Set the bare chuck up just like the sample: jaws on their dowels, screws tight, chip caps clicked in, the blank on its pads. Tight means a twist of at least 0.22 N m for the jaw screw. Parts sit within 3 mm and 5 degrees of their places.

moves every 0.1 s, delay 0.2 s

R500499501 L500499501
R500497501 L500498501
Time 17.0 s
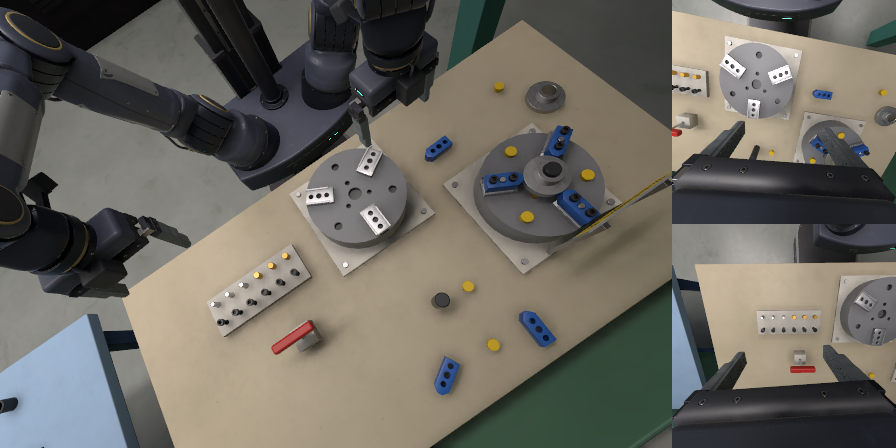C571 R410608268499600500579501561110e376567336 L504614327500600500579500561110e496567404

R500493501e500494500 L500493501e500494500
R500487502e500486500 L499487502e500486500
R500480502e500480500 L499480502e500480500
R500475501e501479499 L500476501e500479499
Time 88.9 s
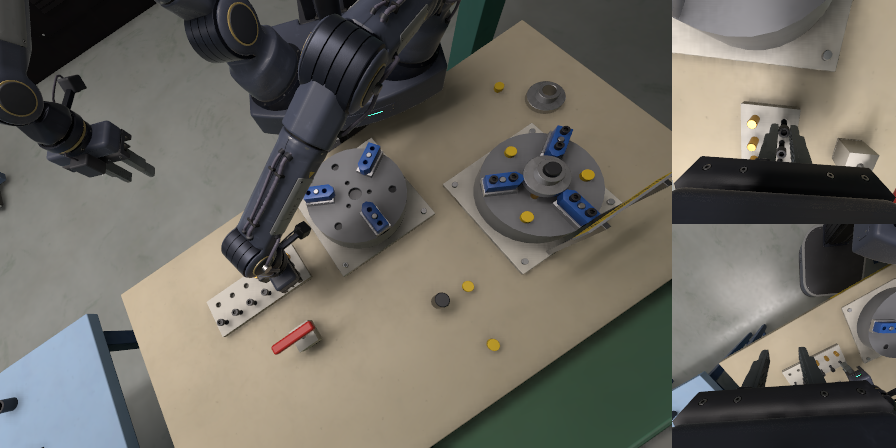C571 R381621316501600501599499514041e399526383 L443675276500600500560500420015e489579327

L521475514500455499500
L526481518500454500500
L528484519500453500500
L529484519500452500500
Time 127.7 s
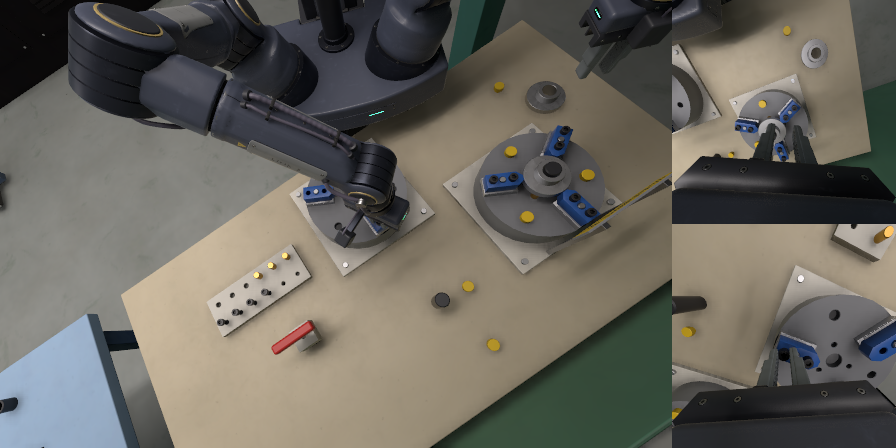C571 R495661298500600500426500568015e434556316 L583621345499600500599501514024e551527407

R498500501500563501500
R498500501500561501500
R498500501501562501500
R498500501501563501500
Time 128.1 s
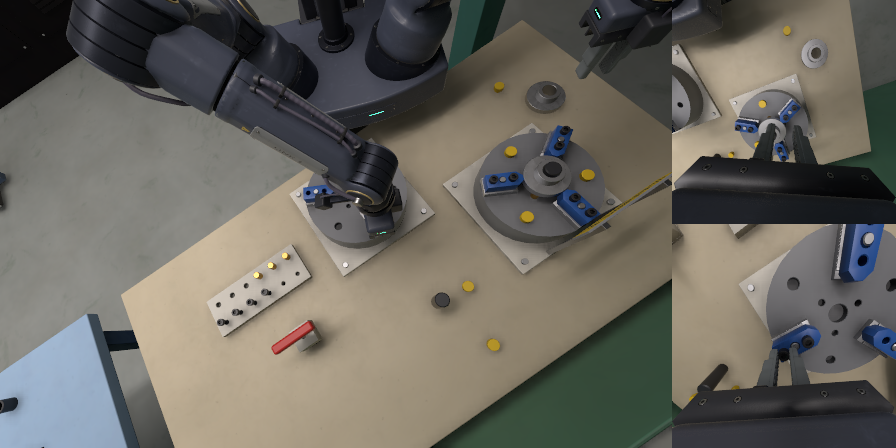C571 R495661298500600500506500600015e440551321 L583621345499600500599501514024e551527407

R498500501501562501500
R498500501500561501500e516493512
R498500502500561501500
R498500502501562501500
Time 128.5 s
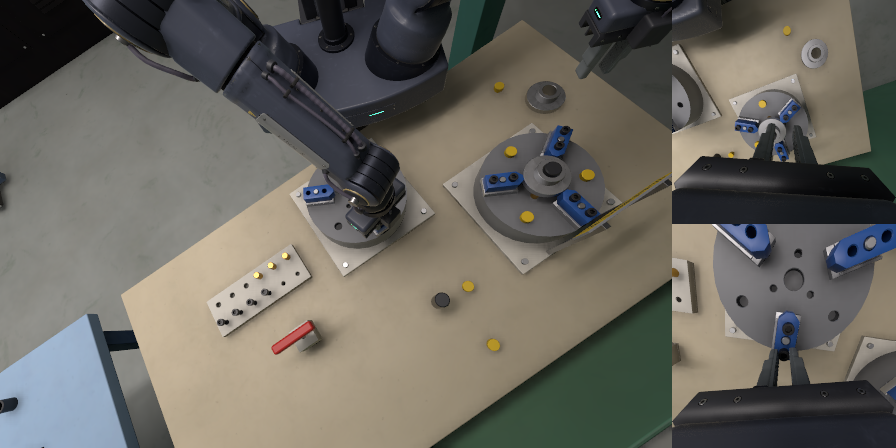C571 R495661298500600500582500558015e447547327 L583621345499600500599501514024e551526407

R498500502501562501500
R499500502500561501500
R499500502500563501500
R499500501500562500500
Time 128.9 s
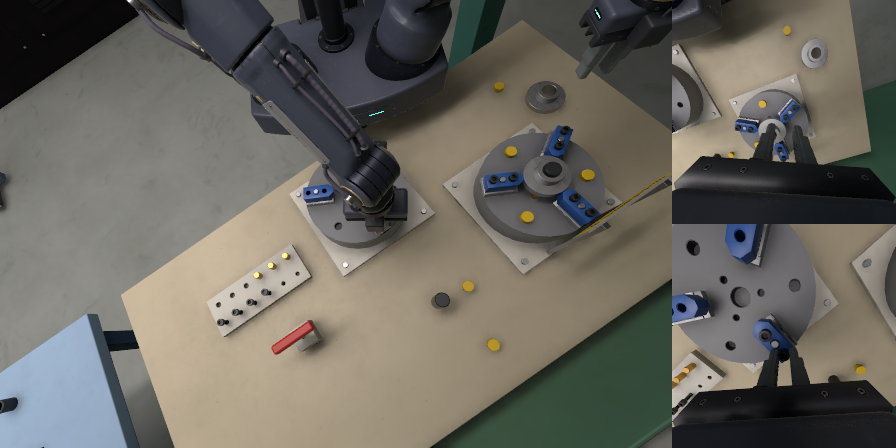C571 R495661298500600500596500472015e455545333 L583621345499600500599501514024e551526407

R499500501500563500500
R499500501500562500500
R499500501501562501500
R499500501501558501510
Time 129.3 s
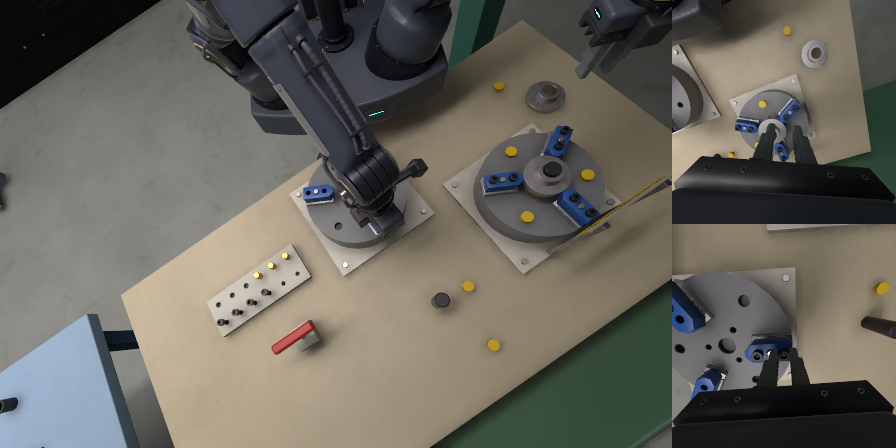C571 R495661298501600500538500408015e463544340 L583621345499600500599501514024e551526407

R499500501500538500509
R499500501499516500500
hold
R499500501500501500500
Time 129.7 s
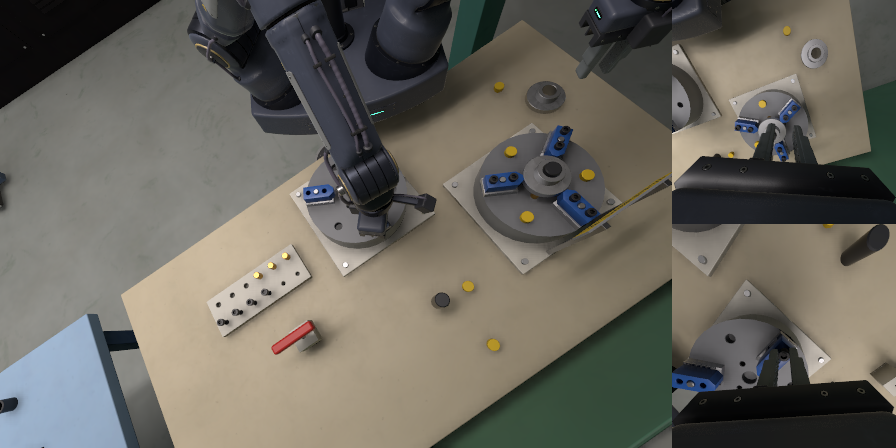C571 R495661298501600500482500402015e469545344 L583621345499600500599501514024e551526407

hold
hold
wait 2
R499499500500475500500
R499499500500450500500
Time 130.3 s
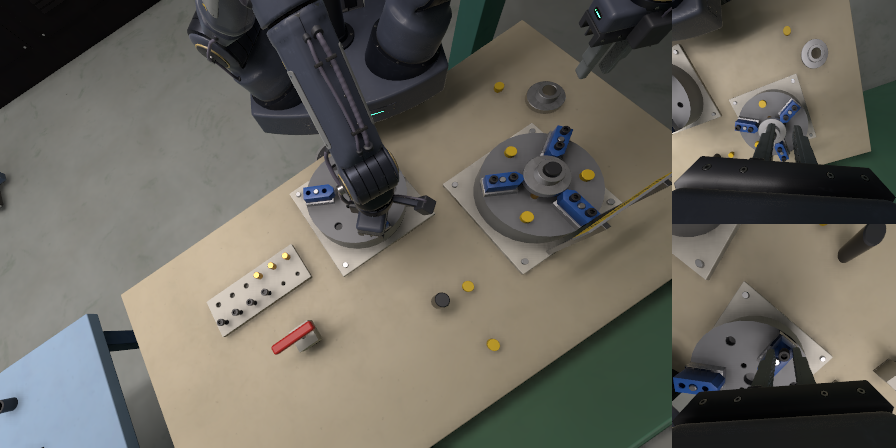C571 R495661299500600500481500402024e469545344 L583621345499600500599501514024e551526407

R499499500499438499500e476498480
R499500501499438499500
R499499501500439500500
R499499502500437500500
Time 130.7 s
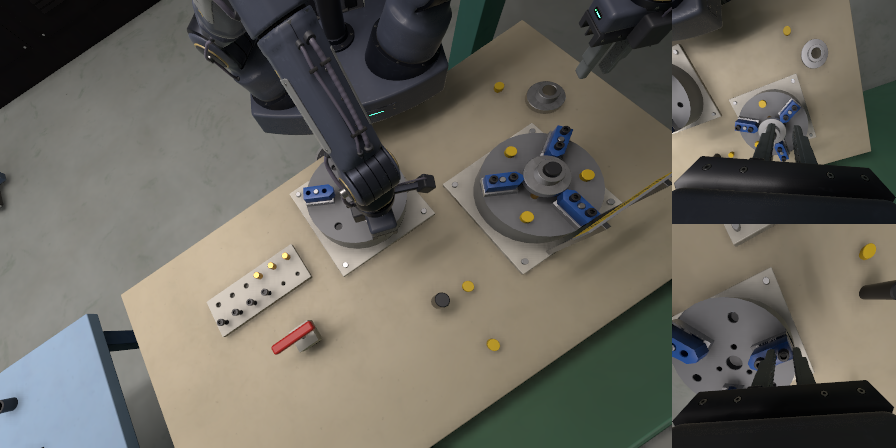C571 R495661298501600500546500411024e461544338 L583621345499600500599501514024e551526407

R499499501500437499500
R498499501500437499500
R499499501500438500500
R499499501500439500500
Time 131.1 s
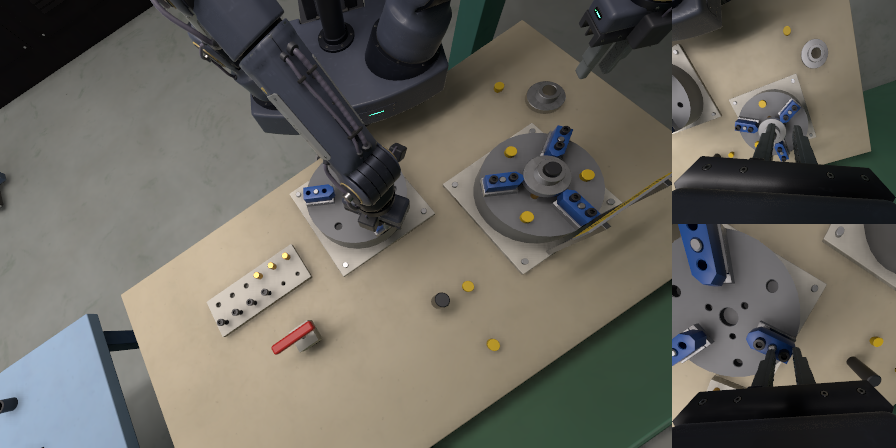C571 R495661298500600500598500481024e453545331 L583621345499600500599501514024e551526407

R499500501500439499500
R498500501500439499500
R498499501499437499500
R499499501499439499500
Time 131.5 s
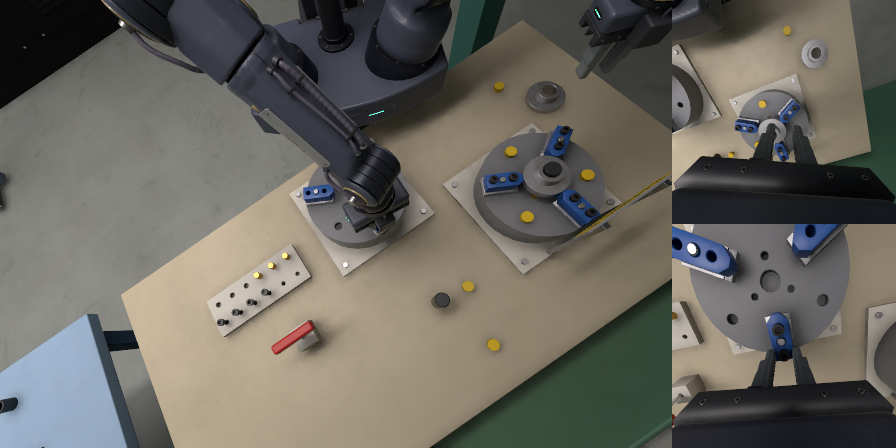C571 R495661298500600501576500565024e445548325 L583621345499600500599501514024e551526407

R499499501500438500500
R499500501500438500500
R499500500500439499500
R499499501500438499500
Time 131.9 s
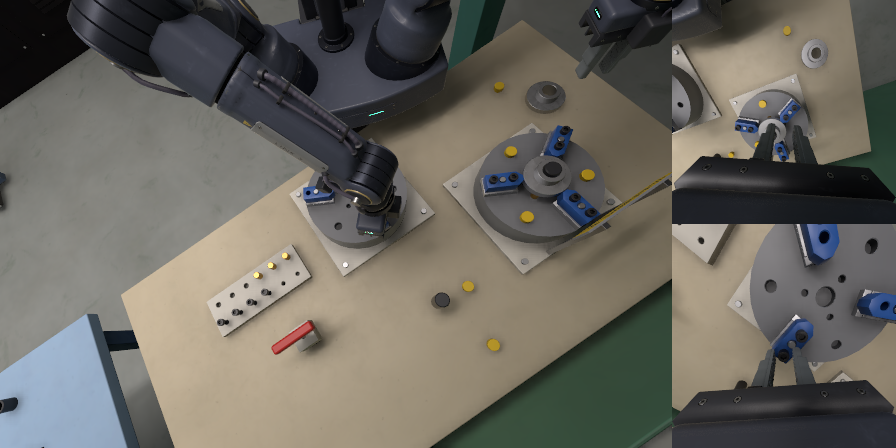C571 R495661298499600500497500600024e439552320 L583621345499600500599501514024e551526407

R499499501499438499500
R499499501499437499500
R499499501499438499500
R499499501500439500500
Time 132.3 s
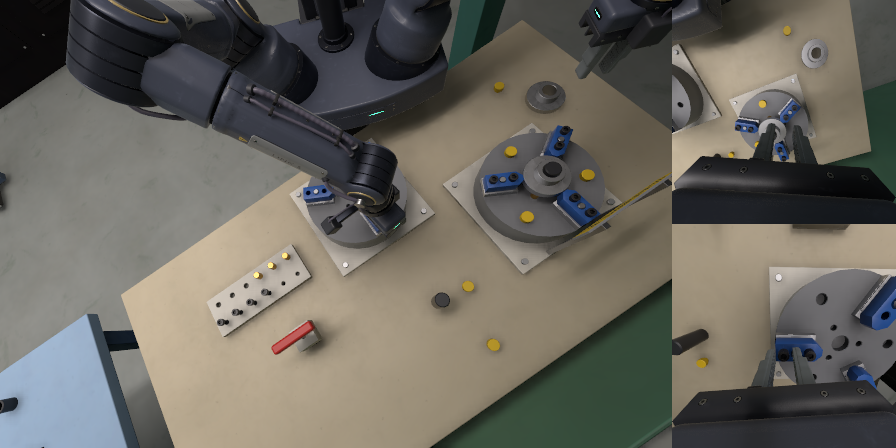C571 R495661298500600500420500560024e433557315 L583621345499600500599501514024e551526407

R499500501500439500500e488517488
R500500500500438499500
R499499500499439499500
R499499501499441499476
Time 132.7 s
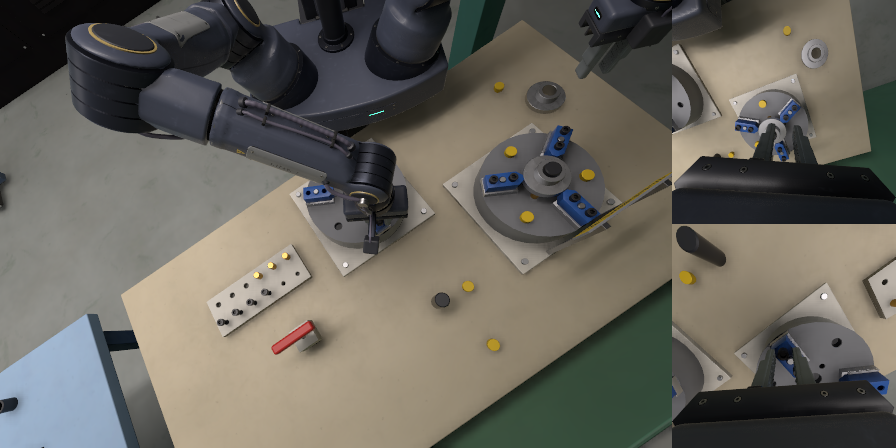C571 R495661298500600500403500476024e428563310 L583621345499600500599501514024e551526407

R499499501500460499500
R499500501500482500500
R499500501500496500500
hold
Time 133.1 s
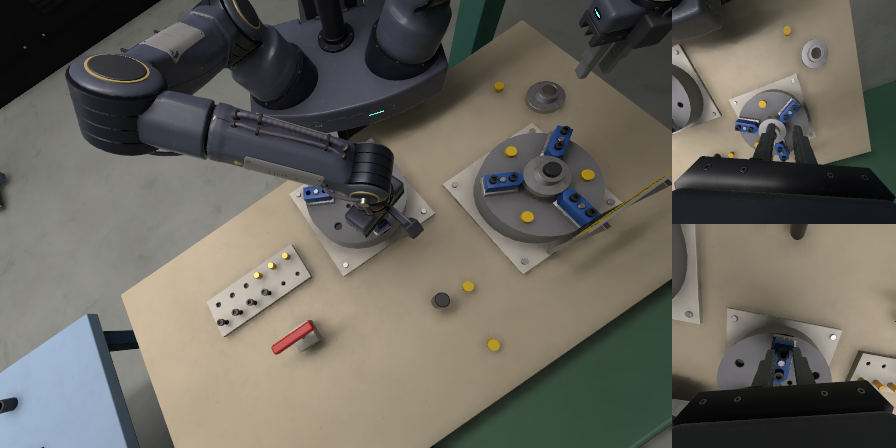C571 R495661298500600500439500420020e425567309 L583621345499600500599501514024e551526407

hold
hold
hold
R499500500500525500500
R499500500500550501500
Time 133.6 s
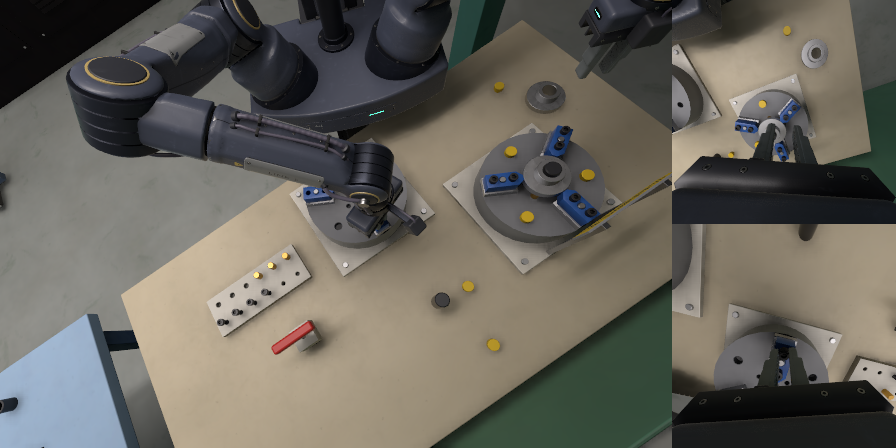C571 R495661298500600500441500419013e425567309 L583621345499600500599501514024e551526407

R499500500500560501500e509488507
R499500500500563501500
R499500500500562501500
R498500500500563501500
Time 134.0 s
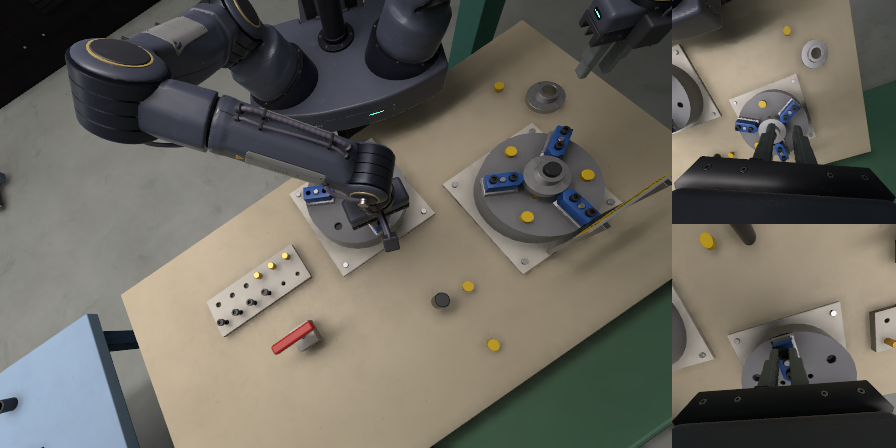C571 R495661299500600500404500473013e428563311 L583621345499600500599501514024e552526407

R498500500500563501500
R498500500500563501500
R498500500500562501500
R498500500500562501500
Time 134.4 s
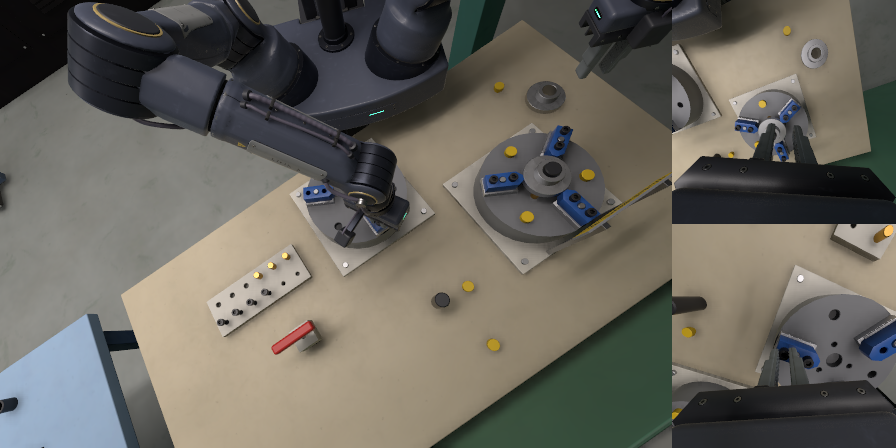C571 R495661299500600500419500559013e432557315 L583621345499600500599501514024e552526407

R497500501500562502500e514490511
R497500501500563502500
R497500501501562501500
R497500501501563501500
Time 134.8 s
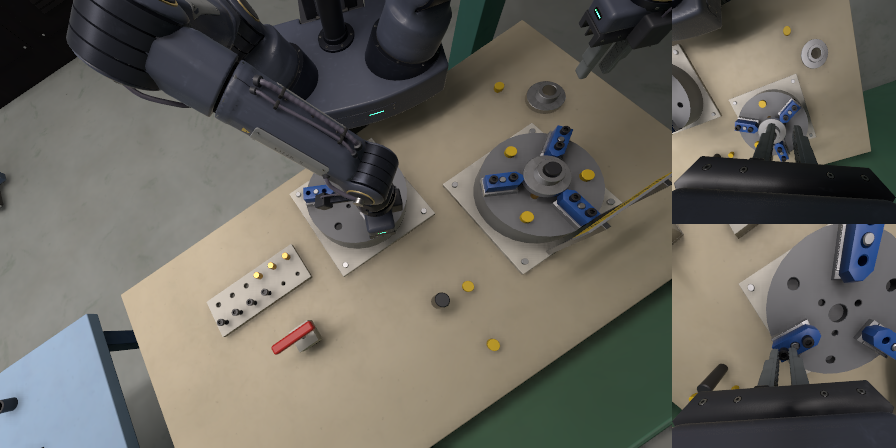C571 R495661298500600500495500600013e438552319 L583621345499600500599501514024e552526407

R498500501501563501500
R498500502500562501500
R498500502500563501500
R498500502501562501500
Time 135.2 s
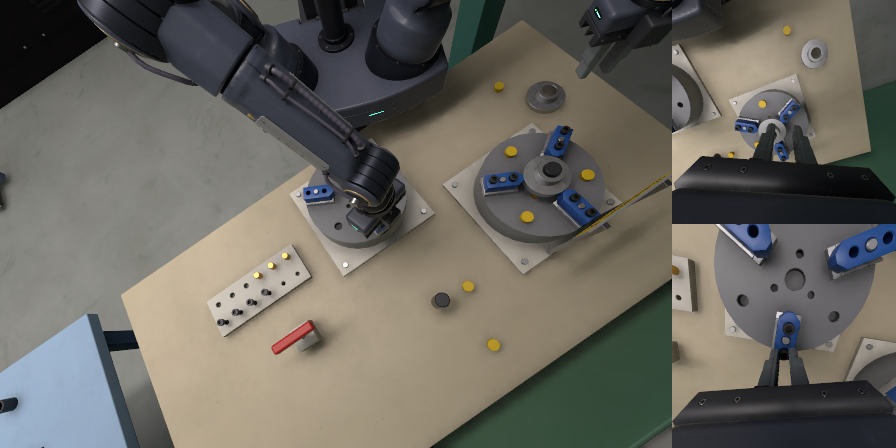C571 R495661298500600500582500558013e446547326 L583621345500600500599501514024e551526407

R498500502501562501500
R498500502501561501500
R499500502500562501500
R499500502500563501500
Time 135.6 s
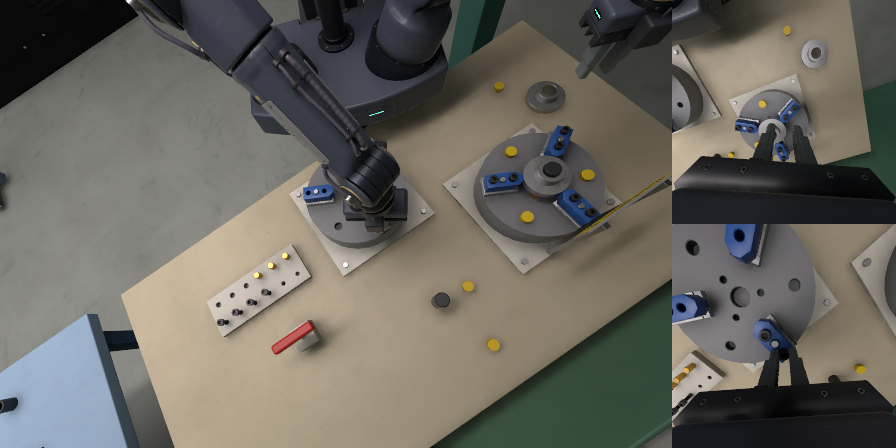C571 R495661298500600501596500473013e454545332 L583621345499600500599501514024e551526407

R499500502500562501500
R499500502500563500500
R499500501500561500500e518501514
R500500501500558500510
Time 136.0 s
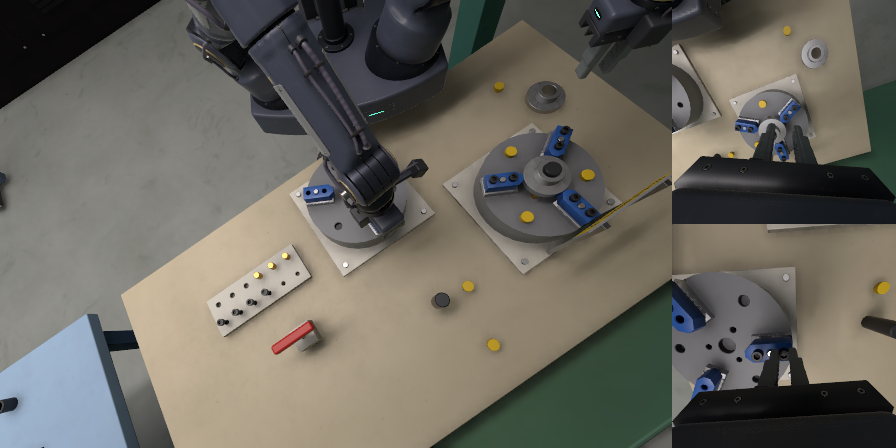C571 R495661298500600500538500408013e463544340 L583621345499600500599501514024e551526407

R500500501500539500500
R500500501500517500500
hold
hold
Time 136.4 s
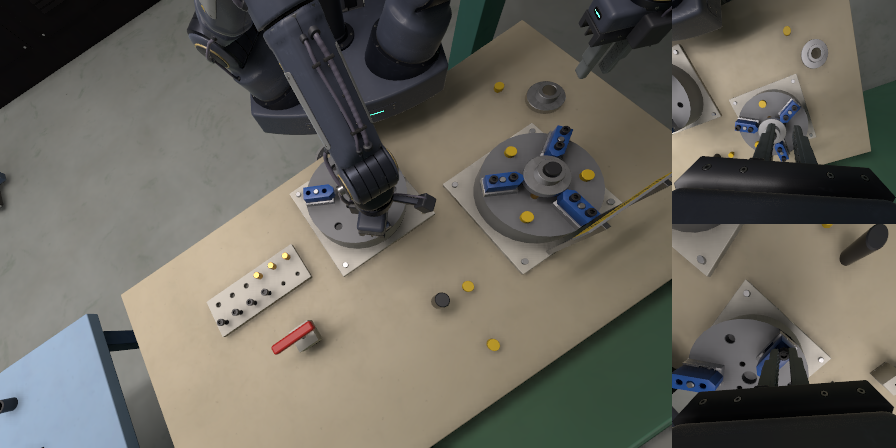C571 R495661299500600500481500402023e468545344 L583621345499600500599501514024e551526407

hold
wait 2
R498488500500497500500
R495478499500492500510
R482480492500479500500
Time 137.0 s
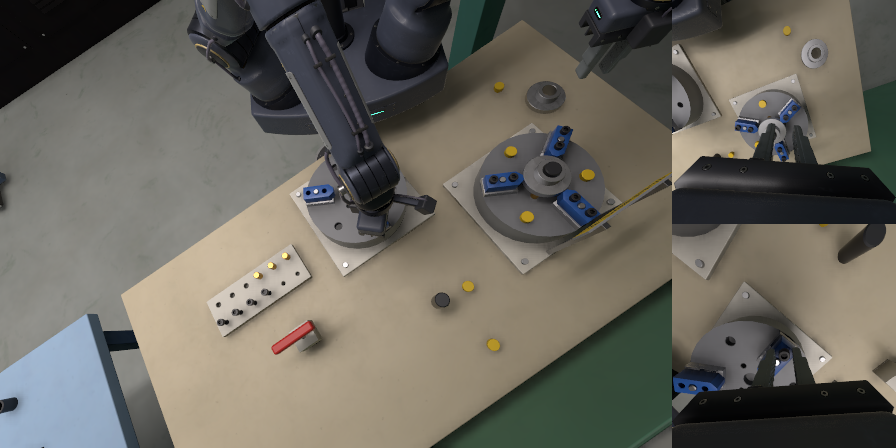C571 R495661299500600500482500402023e468544344 L583621345499600500599501514024e551526407

R466491485500466500500
R456501479500460500500
R453507477499458500500
R452511477499458500500
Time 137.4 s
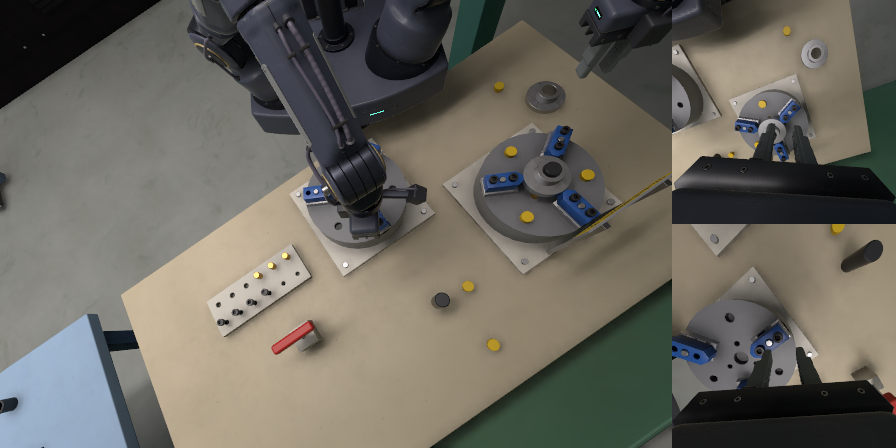C571 R486655294500600500517500401033e455540339 L583621345499600500599501514024e551526407

R451511478500458500500
R452510478500458500500
R452510478499458500500
R452510477499457500500
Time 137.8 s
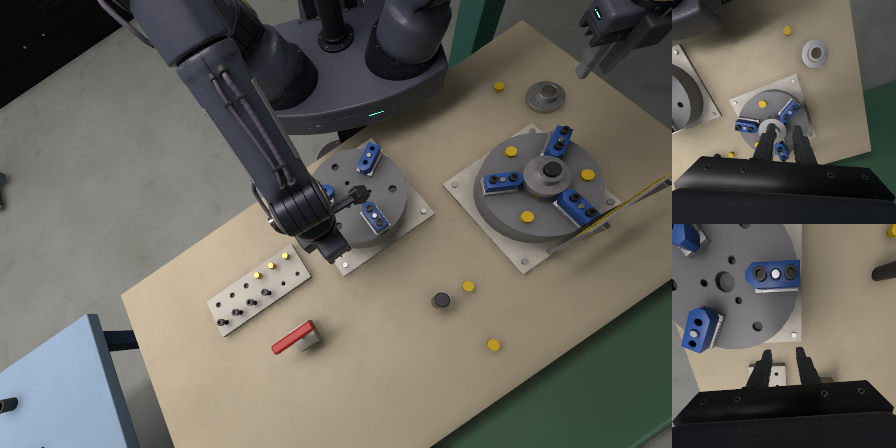C571 R466659284500600500570500429033e439543329 L583621345499600500599501514024e551526407

R452511478500457500500
R453511478500458500500
R452511478499458500500
R452511477499457500500
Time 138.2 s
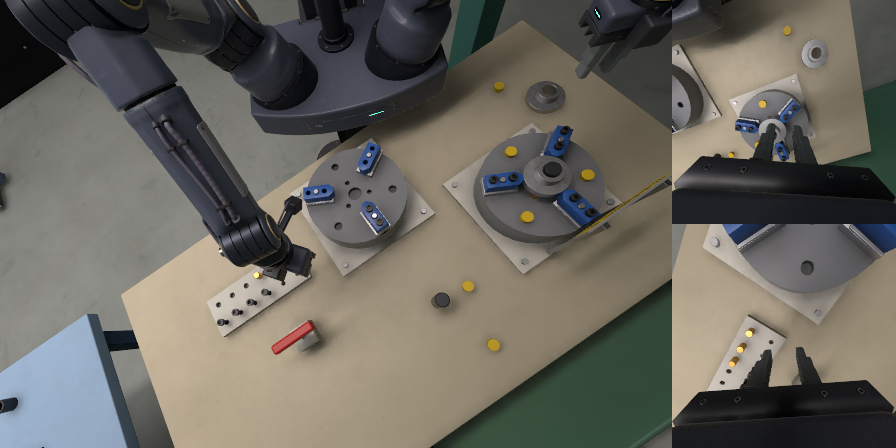C571 R446664275500600500598500482033e422548322 L583621345499600500599501514024e551526407

R455514479500459500500
R469523486500466500500
R482530493499475500500
R495527498499487500500
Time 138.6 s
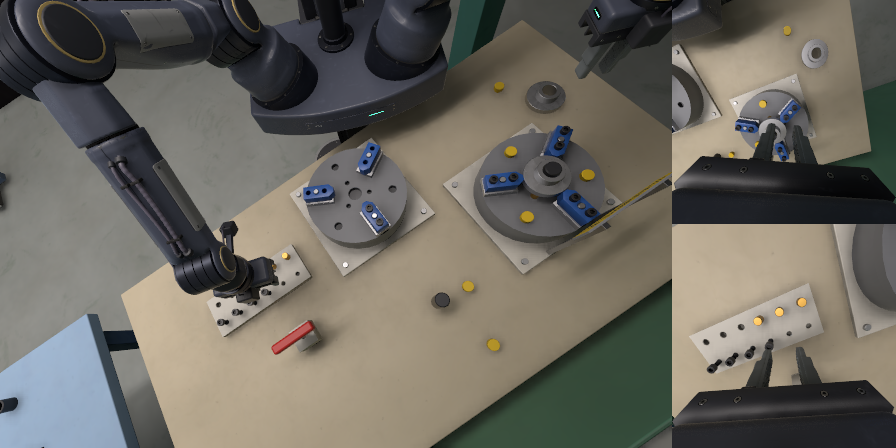C571 R427670265500600500592500540033e408557317 L583621345499600500599501514024e551526407

R499519500
R500509501500499500500
R500503501
hold
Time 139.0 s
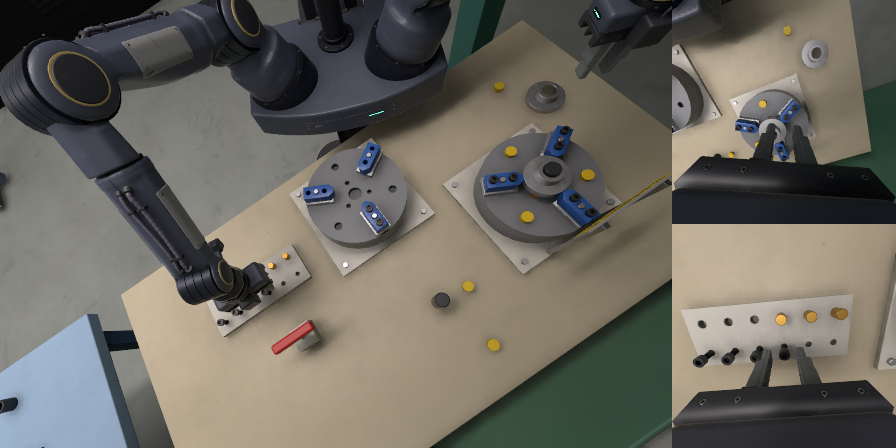C571 R425680264500600500583500555033e407563313 L583621345500600500599501514024e551526407

hold
R500499501500500500466
hold
hold
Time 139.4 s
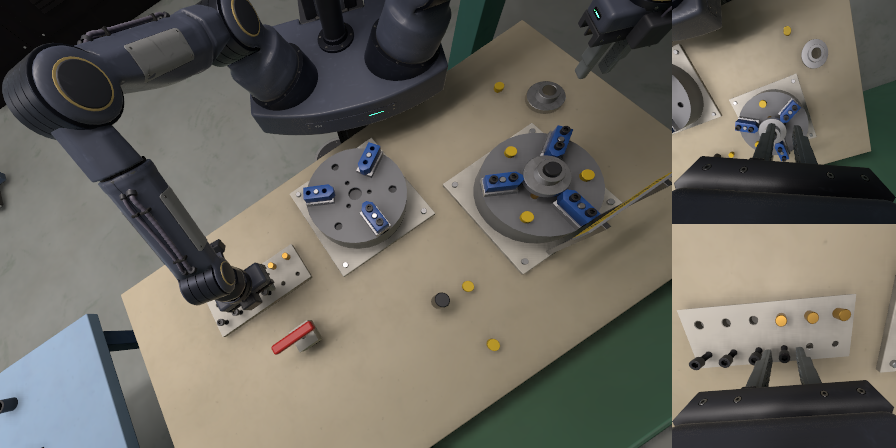C571 R425681264500600500583500556033e407563313 L583621345500600500599500514024e551526407

hold
hold
hold
R500497501
R500488501499499500500
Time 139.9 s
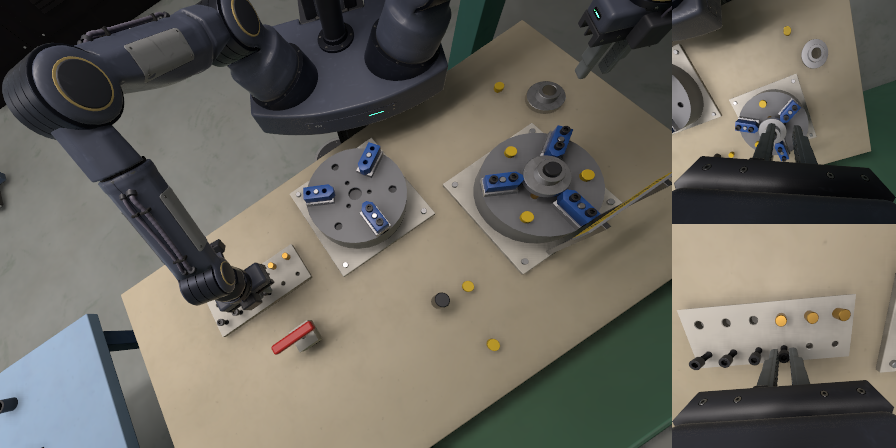C571 R425680264500600500583500556015e407563313 L583621345500600500599500514024e551526407

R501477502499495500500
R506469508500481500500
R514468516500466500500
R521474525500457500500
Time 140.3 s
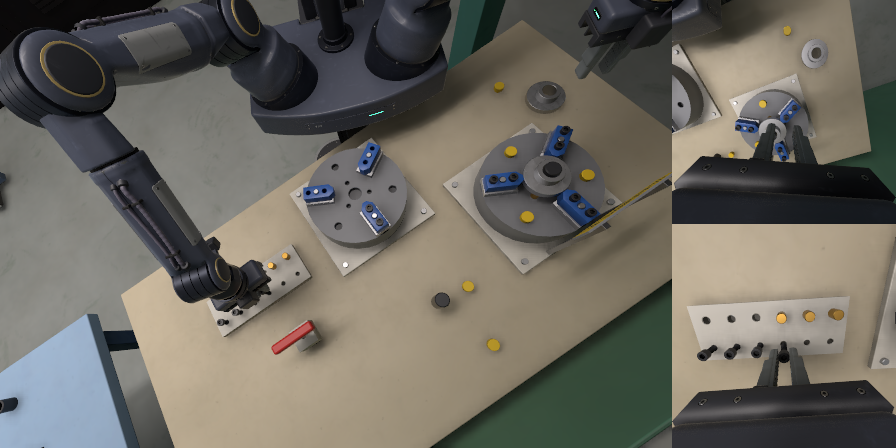C571 R426673265500600500576500565015e406558317 L583621345500600500599500514024e551526407

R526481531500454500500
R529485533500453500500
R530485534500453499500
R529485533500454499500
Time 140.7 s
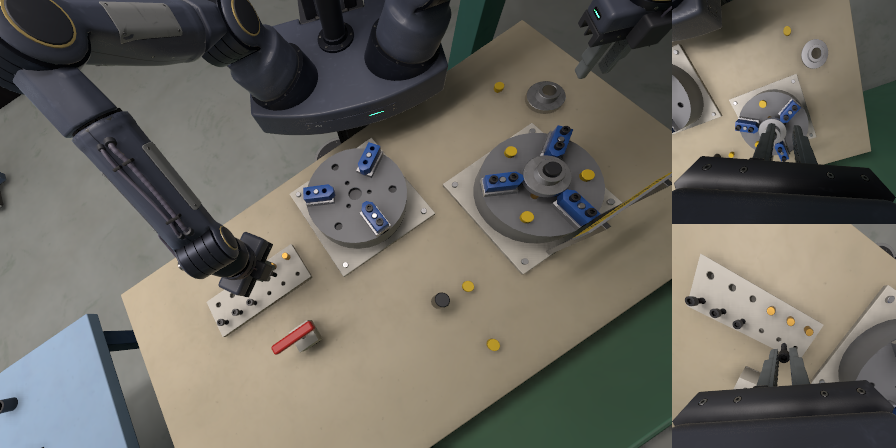C571 R436664277500600500521500598015e405550324 L583621345500600500599500514024e551526407

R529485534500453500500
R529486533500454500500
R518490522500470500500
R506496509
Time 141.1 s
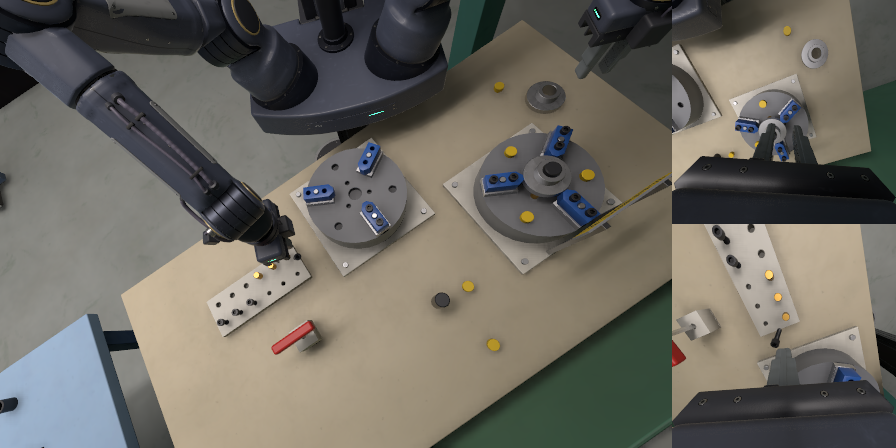C571 R447659289500600500463500593000e405547327 L583621345500600500599500514024e551526407

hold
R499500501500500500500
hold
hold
